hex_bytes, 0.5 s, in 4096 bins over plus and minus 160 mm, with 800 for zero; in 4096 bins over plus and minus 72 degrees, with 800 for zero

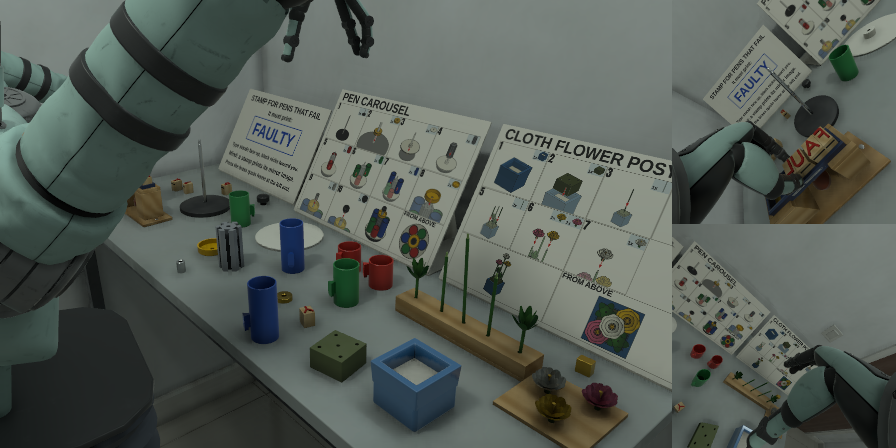R -14 98 768, 0 100 0, 87 0 49, 81, tips 13 -10 103, 18 89 104, 3 89 105. L -458 432 1329, 0 100 0, -77 0 -64, 10, tips 13 -23 104, 13 -53 106, 6 -38 53. Base. Camera 530, 0 39 92, 100 1 0

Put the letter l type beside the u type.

800800800800800800000800800800800800800800800800830802817800800800FFF800800800800800800800800800800800800
